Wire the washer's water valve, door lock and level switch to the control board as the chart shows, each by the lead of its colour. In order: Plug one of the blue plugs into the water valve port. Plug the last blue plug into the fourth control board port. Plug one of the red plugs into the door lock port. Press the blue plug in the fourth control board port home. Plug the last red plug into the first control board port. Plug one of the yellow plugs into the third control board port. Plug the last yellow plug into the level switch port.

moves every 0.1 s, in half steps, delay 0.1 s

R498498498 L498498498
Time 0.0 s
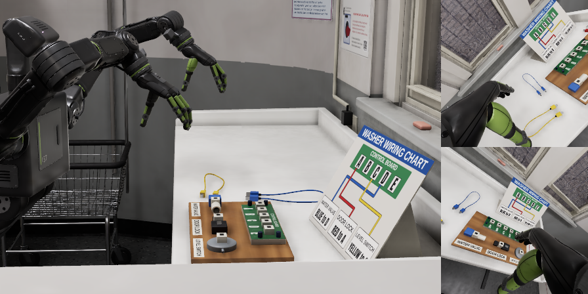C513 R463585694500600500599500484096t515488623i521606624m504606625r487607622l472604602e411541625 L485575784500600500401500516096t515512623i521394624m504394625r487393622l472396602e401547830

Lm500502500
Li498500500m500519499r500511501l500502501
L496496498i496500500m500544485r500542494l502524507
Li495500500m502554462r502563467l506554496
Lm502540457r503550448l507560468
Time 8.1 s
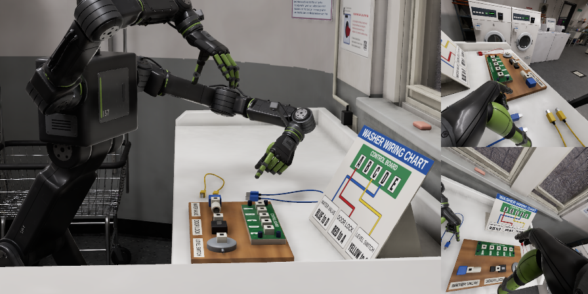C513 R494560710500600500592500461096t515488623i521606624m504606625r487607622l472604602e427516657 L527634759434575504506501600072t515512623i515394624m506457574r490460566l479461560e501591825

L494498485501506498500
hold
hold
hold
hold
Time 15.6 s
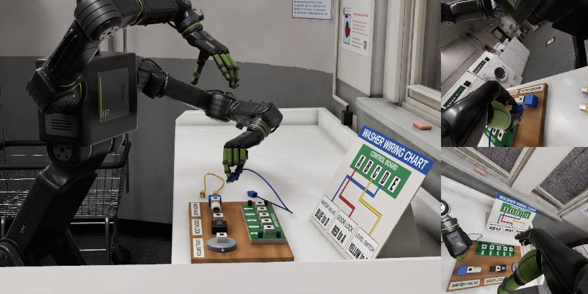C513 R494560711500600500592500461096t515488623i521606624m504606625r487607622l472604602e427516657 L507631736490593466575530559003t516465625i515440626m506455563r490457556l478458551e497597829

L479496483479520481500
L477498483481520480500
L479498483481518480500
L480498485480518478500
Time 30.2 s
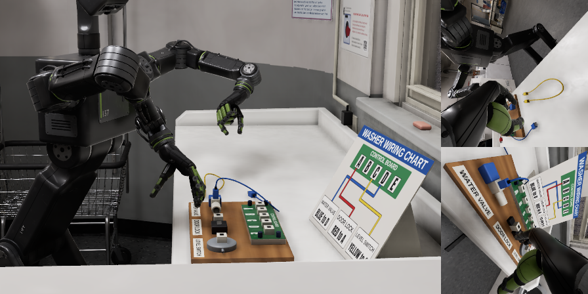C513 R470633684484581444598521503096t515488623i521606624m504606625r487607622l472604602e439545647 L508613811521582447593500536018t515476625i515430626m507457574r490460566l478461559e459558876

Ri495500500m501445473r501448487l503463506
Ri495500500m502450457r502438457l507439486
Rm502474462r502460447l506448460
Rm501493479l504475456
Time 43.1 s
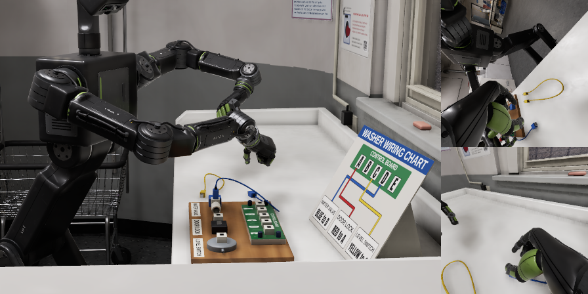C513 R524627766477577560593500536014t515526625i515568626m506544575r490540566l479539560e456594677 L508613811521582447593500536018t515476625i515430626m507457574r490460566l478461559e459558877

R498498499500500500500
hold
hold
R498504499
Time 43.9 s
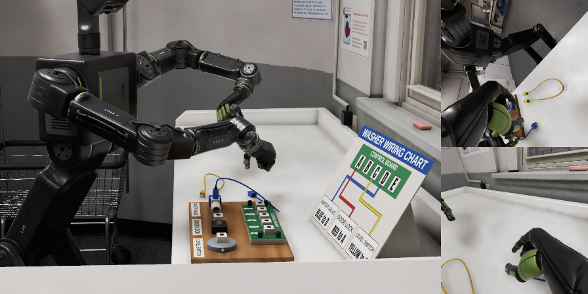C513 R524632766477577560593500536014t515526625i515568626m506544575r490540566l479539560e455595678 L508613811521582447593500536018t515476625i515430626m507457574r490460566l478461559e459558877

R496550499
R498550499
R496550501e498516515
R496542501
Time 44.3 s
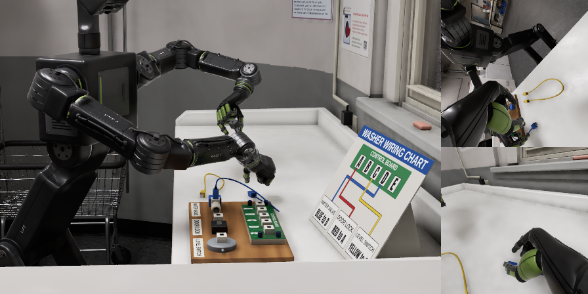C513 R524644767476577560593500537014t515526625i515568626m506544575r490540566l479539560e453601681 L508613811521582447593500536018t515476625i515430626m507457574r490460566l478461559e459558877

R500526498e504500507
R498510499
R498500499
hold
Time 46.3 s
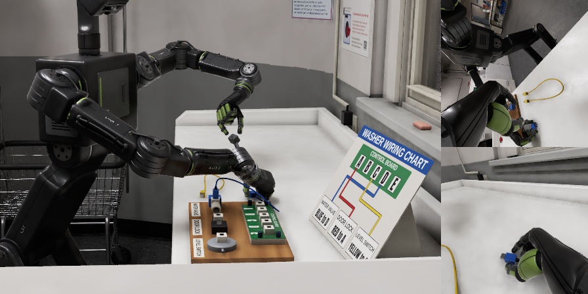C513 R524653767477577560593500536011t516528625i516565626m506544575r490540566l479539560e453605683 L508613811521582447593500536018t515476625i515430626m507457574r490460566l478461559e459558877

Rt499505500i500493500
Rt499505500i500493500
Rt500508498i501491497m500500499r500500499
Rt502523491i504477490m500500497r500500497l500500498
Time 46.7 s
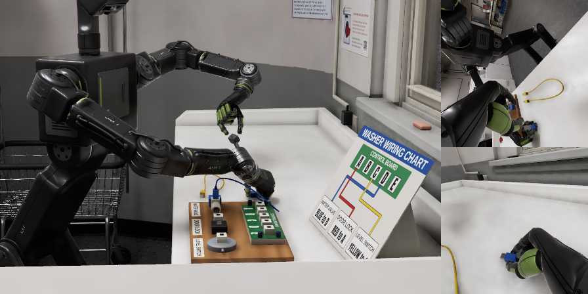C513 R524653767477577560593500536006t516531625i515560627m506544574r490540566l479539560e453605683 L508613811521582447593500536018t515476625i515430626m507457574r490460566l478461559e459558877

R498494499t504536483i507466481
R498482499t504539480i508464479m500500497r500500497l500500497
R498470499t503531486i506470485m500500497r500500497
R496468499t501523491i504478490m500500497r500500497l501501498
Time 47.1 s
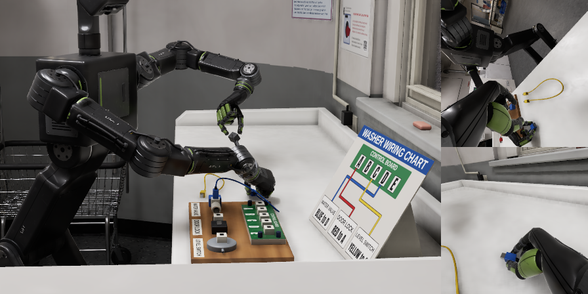C513 R524650766477577560593500536003t516533624i516559626m506544571r490540562l479539557e453603682 L508613811521582447593500536018t515476625i515430626m507457574r490460566l478461559e459558877

R497468497t501517494i503483493m500500497r500500497l501501498
R499464496m500500497r500500497l500501498
R504456491500498498500i500482492m500500497l500500498
R510444481t503517494m500500497r500501497l500500498e511466487
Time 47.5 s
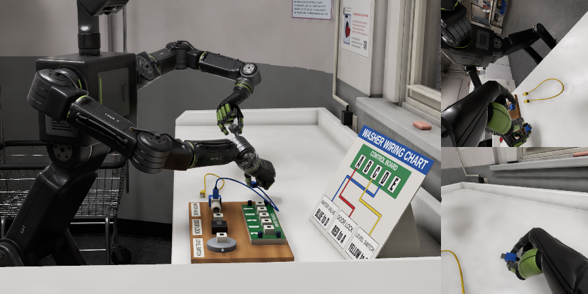C513 R524644766477577559593500537004t515532624i516560626m506544567r490540559l479541554e454601680 L508613811521582447593500536018t515476625i515430626m507457574r490460566l478461559e459558877

R513436470496494493500
R513438464490490486500i503482493m500500497l500501498
R513442455489486480500
R516446449486484479500t502518494m500501498r499501499
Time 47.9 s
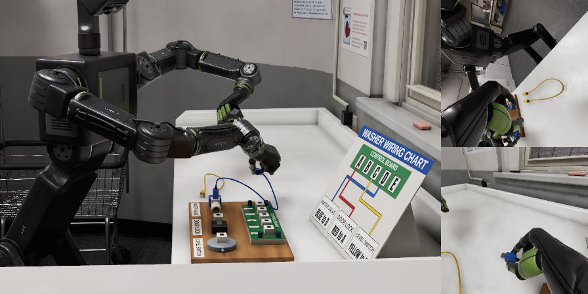C513 R528632759480581555591495542004t516532624i516559625m507544564r490541557l478541552e455594676 L508613811521582447593500536018t515476625i515430626m507457574r490460566l478461559e459558877

R517452444486484477500
R516458442483484475500
R514464441483482475500r500502499
R512468441483482475500
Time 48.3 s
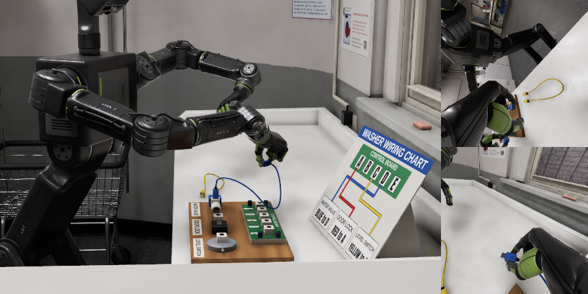C513 R532623747489590543583485553005t516532624i516559625m507545563r490542556l478541551e455588671 L508613811521582447593500536018t515476625i515430626m507457574r490460566l478461559e459558877

R510472444485482475500
R508476442485482475500
R508478442483482475500e493484479
R506482443483484475500
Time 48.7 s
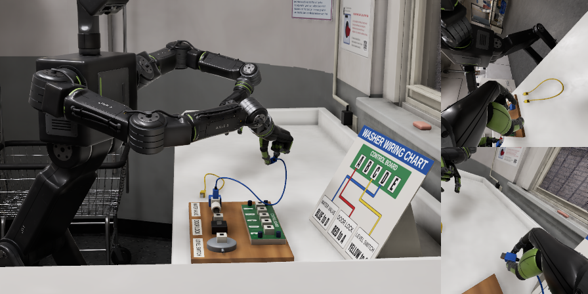C513 R536618734501595532572477566005t516532624i516559625m507545563r490543556l478541551e454585666 L508613811521582447593500536018t515476625i515430626m507457574r490460566l478461559e459558877

R503484446485484475500
R499484447485482475500
R496486445483482475500
R494488444483482475500
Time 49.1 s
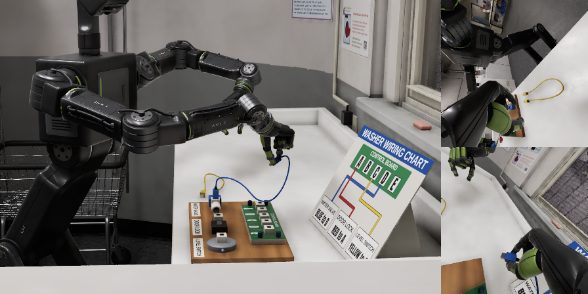C513 R538615720518596520556473579005t516532624i516559625m507545563r490543556l478541551e450583659 L508613811521582447593500536018t515476625i515430626m507457574r490460566l478461559e459558877

R494490444483484475500
R494492444484484477500
R494494446484482477500e480498476
R493494448485482475500
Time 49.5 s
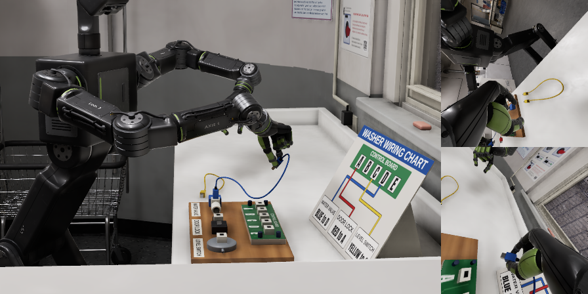C513 R537613710531594513542474587005t516532624i516559625m507545563r490543556l478541551e446584654 L508613811521582447593500536018t515476625i515430626m507457574r490460566l478461559e459558877

R491496449485482475500
R491498449483482475500
R494498450483484475500
R492500452483484475500
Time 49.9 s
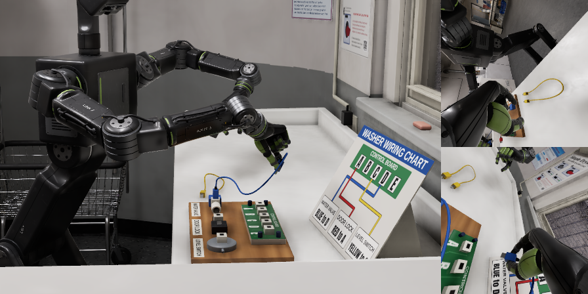C513 R537612699547588507526479594005t516532624i516559625m507545563r490543556l478541551e441585649 L508613811521582447593500536018t515476625i515430626m507457574r490460566l478461559e459558877

R486502452483482475500
R479508452483482475500
R477512450485482475500
R477512450485482475500e464514478
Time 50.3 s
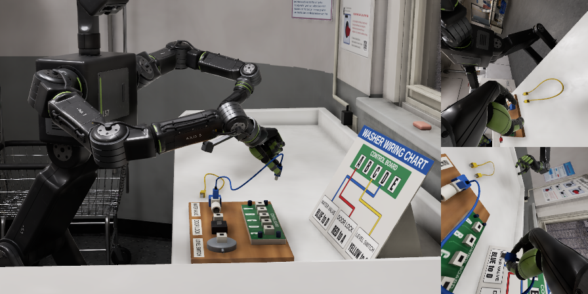C513 R535614688562578504510487599005t516532624i516559625m507545563r490543556l478541551e435588644 L508613811521582447593500536018t515476625i515430626m507457574r490460566l478461559e459558877

R476516453483484475500
R476524453484484477500
R474536455489486482500
R471548458493492489500
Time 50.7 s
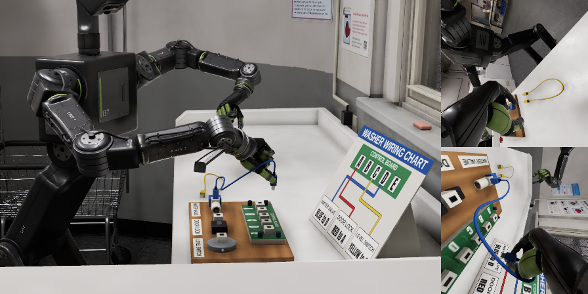C513 R531618678575567504496498600005t516532624i516559625m507545563r490543556l478541551e426592639 L508613811521582447593500536018t515476625i515430626m507457574r490460566l478461559e459558877

R476550469
R485536483
R493518496
hold
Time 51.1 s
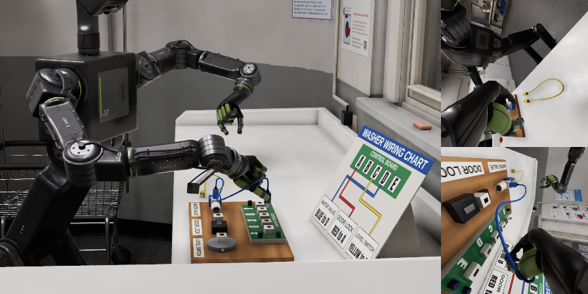C513 R527627673576564505494500600005t516532624i516559625m507545563r490543556l478541551e420598638 L508613811521582447593500536018t515476625i515430626m507457574r490460566l478461559e459558877

R498500500
hold
R498498499
hold
R498500499500500498500
R498504500501500498500
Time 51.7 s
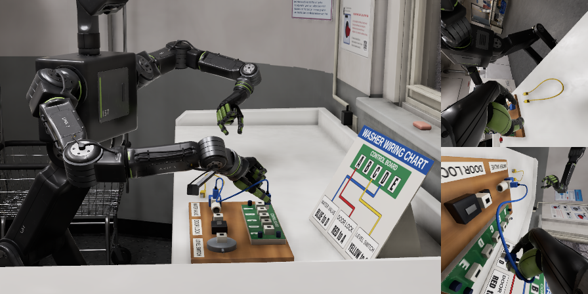C513 R527628673576565505494500600005t516532624i516559625m507545563r490543556l478541551e420598638 L508613811521582447593500536018t515476625i515430626m507457574r490460566l478461559e459558877

R498510500
R498516499501502498500
R496516499
R496516501501502498500
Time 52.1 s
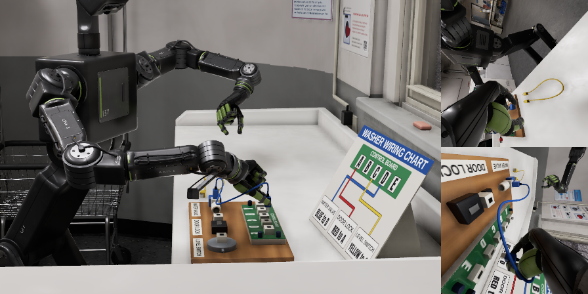C513 R527630673577563505495499600005t516532624i516559625m507545563r490543556l478541551e420600639 L508613811521582447593500536018t515476625i515430626m507457574r490460566l478461559e459558877

R498516500501502496500
R498516500
R498512499501502498500
R498508499
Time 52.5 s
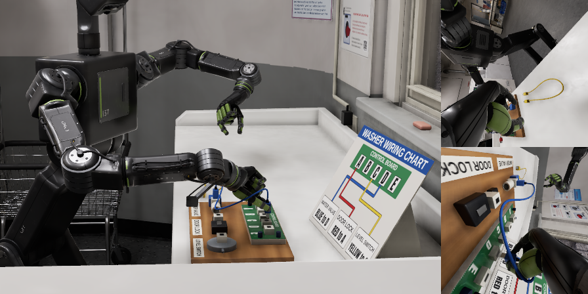C513 R527634673578562504496499600005t516532624i516559625m507545563r490543556l478541551e419602640 L508613811521582447593500536018t515476625i515430626m507457574r490460566l478461559e459558877

hold
hold
R496500499
Re501494496
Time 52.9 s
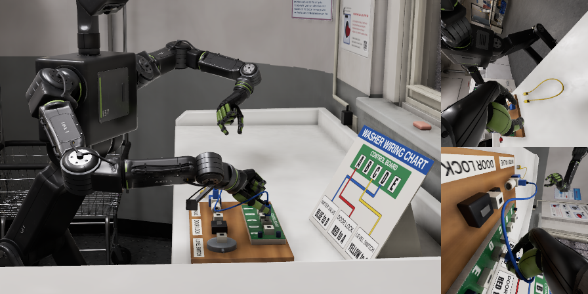C513 R527635673579561504497498600005t516532624i516559625m507545563r490543556l478541551e418603640 L508613811521582447593500536018t515476625i515430626m507457574r490460566l478461559e459558877

R496502499
R496502501
R496502501
R496502501
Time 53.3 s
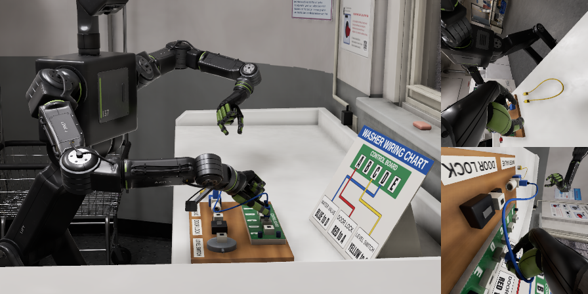C513 R527636673579561504497498600005t516532624i516559625m507545563r490543556l478541551e418603640 L508613811521582447593500536018t515476625i515430626m507457574r490460566l478461559e459558877

R498504499
R498504499
R498504499t502522492i504478491
Rt502526490i505475489
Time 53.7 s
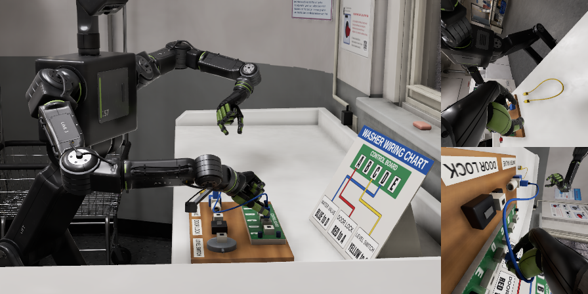C513 R527637673579561504497498600005t515532624i516559625m507545563r490543556l478541551e418603640 L508613811521582447593500536018t515476625i515430626m507457574r490460566l478461559e459558877

Rt503529488i506471486
Rt504532486i507468484
Rt505537481i508464479
R500504500
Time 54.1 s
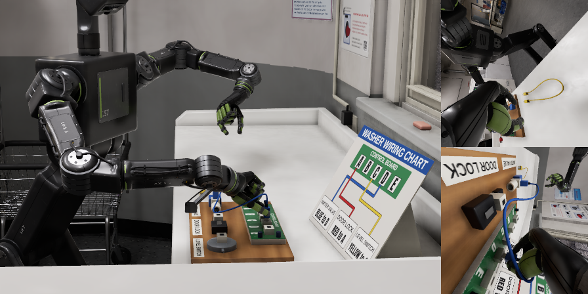C513 R527637673579561504497498600004t515533624i516559625m507545563r490543556l478541551e418603640 L508613811521582447593500536018t515476625i515430626m507457574r490460566l478461559e459558877

R502506500i508463479
R500510500
R500510500
R500510500
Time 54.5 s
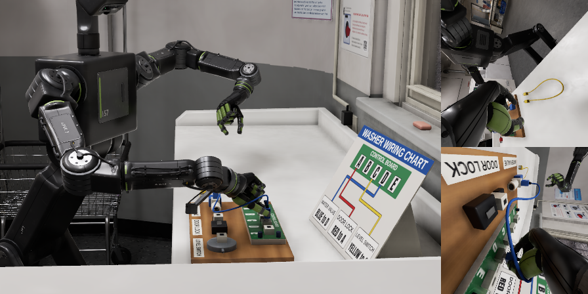C513 R527638673579561504497498600003t514533624i516559625m507545563r490543556l478541551e418604640 L508613811521582447593500536018t515476625i515430626m507457574r490460566l478461559e459558877

R500512498
R500514498
R500516498
R500518498
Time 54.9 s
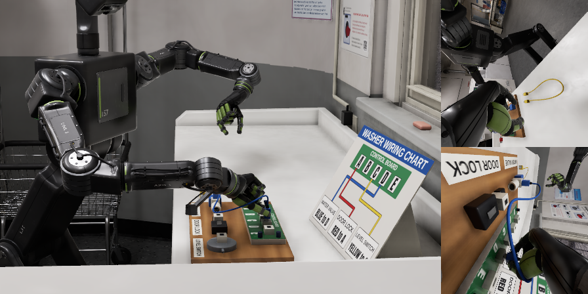C513 R527638673579561504497498600003t513534623i516560625m507545563r490543556l478541551e418604641 L508613811521582447593500536018t515476625i515430626m507457574r490460566l478461559e459558876

R500518498 L500498498
R500520498
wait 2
R501516498
R501512498503500503500
R501510496
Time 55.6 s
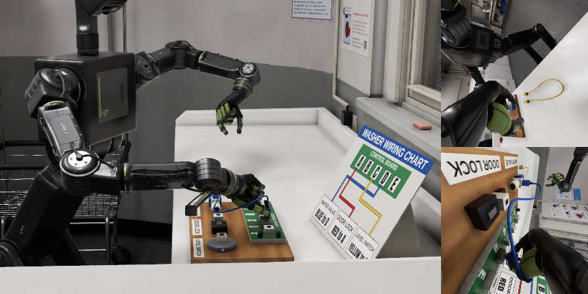C513 R527638673580560504497498600003t512534623i516560625m507545563r490543556l478541551e418604641 L508613811521582447593500536018t515476625i515430626m507457574r490460566l478461559e459558876

R501506496504498501500
R501504496504498501500
R501502496
hold
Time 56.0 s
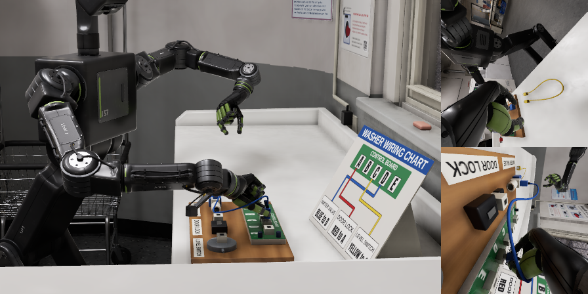C513 R527638673579561506496494600003t512534623i516560625m507545563r490543556l478541551e418605641 L508613811521582447593500536018t515476625i515430626m507457574r490460566l478461559e459558877

R501502496
hold
hold
R500502494504502501500
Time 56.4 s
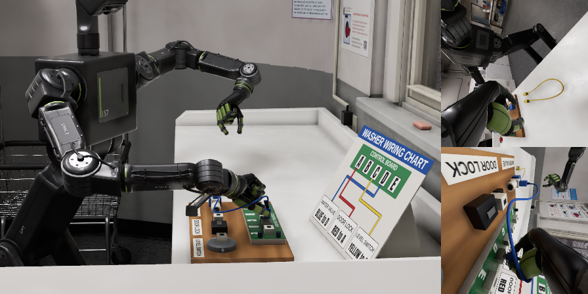C513 R527638673579561507496494600003t513534623i516560626m507545563r490543556l478541551e418605641 L508613811521582447593500536018t515476625i515430626m507457574r490460566l478461559e459558877

R502502491506502500500
R502504493
R503506495
R501508496500500500500
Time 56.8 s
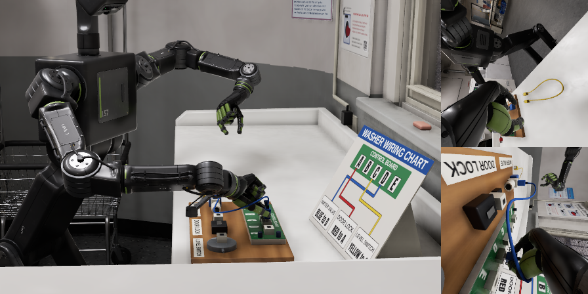C513 R527638673579561508497491600003t513534623i516560626m507545563r490543556l478541551e418605642 L508613811521582447593500536018t515476625i515430626m507457574r490460566l478461559e459558877

R501512496
hold
R501512496
hold
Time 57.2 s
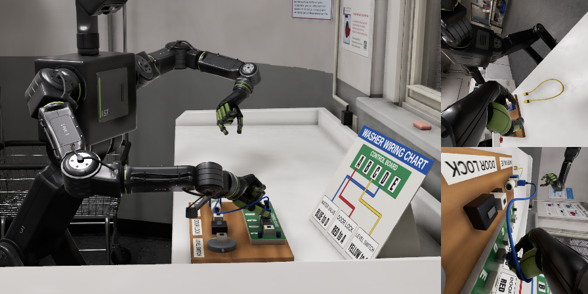C513 R527638673579561509496491600003t513534623i516560626m507545563r490543556l478541551e418606642 L508613811521582447593500536018t515476625i515430626m507457574r490460566l478461559e459558877

hold
R503514495
hold
R501516496500500502500
R501518496
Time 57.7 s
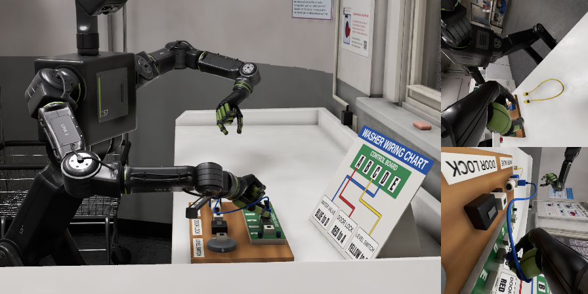C513 R527638673579561509496491600003t512534623i516560626m507545563r490543556l478541551e419606642 L508613811521582447593500536018t515476625i515430626m507457574r490460566l478461559e459558876

hold
R502518493500500502500
R502518493
hold
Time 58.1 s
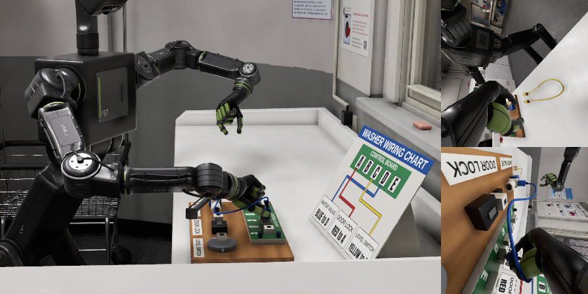C513 R527638673579561509496490599002t512535623i515561626m507545563r490543556l478541551e419606642 L508613811521582447593500536018t515476625i515430626m507457574r490460566l478461559e459558876

hold
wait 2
R505518495
hold
R507518494
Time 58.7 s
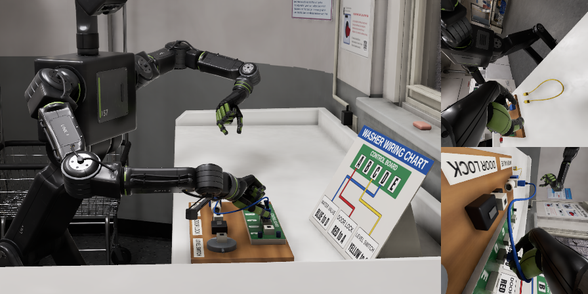C513 R527638673579561510496489599002t511535623i515561626m507545563r490543556l478541551e419606642 L508613811521582447593500536018t515476625i515430626m507457574r490460566l478461559e459558876

hold
R507518496
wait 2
R505514497
R503510497
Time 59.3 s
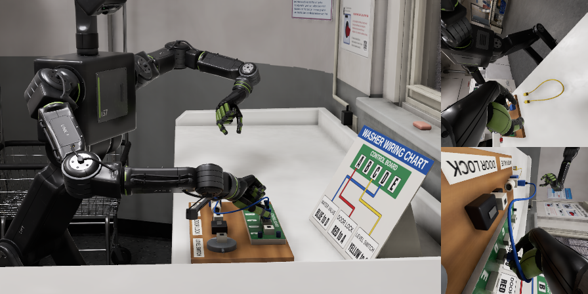C513 R527639673579561510496490599002t511535623i515561626m507545563r490543556l478541551e419606643 L508613811521582447593500536018t515476625i515430626m507457574r490460566l478461559e459558876

R503506497
R501504498
R500500498
R498500499
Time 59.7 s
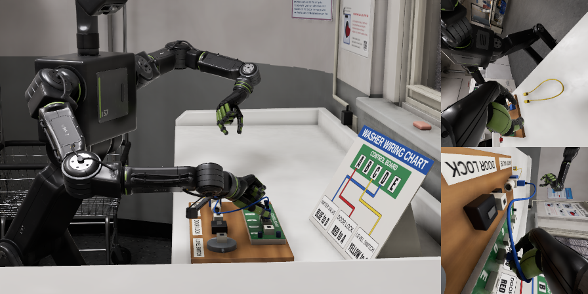C513 R527638673578561509496490599003t512535623i516561626m507545563r490543556l478541551e419606642 L508613811521582447593500536018t515476625i515430626m507457574r490460566l478461559e459558877

hold
R500500498
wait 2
Rt507532485i507465481m500500501r500500501
Rt504517494i503480492m500501503r500500503l500500502
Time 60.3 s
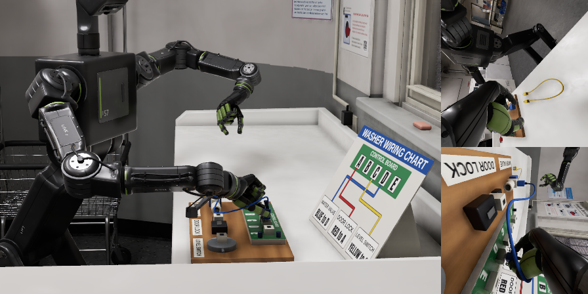C513 R527638673578562509496490599003t512535623i516560626m507545563r490543556l478541551e418606642 L508613811521582447593500536018t515476625i515430626m507457574r490460566l478461559e459558877

Rt503498500i500500498m500500506r500498507l500499503
Rt503492501i500507500m500499506r500497508l501498507
Rt503491501i500508500m500499505r500498506
Rt502492501i500508500r500499503
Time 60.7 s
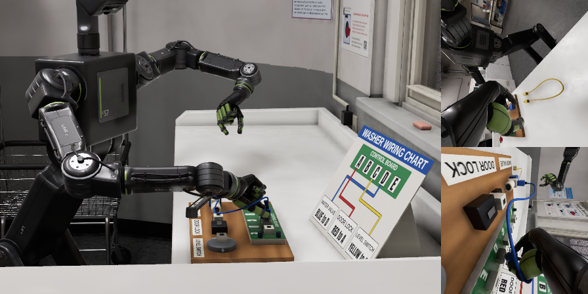C513 R527638673578562509496490599010t515530624i516564625m507544569r490540563l479540557e419606642 L508613811521582447593500536018t515476625i515430626m507457574r490460566l478461559e459558877

Rt500497500i499502500m500500502r500500502l500500502
R496496499t499500500m499500502
Rm499500502
Ri500499500m500500502
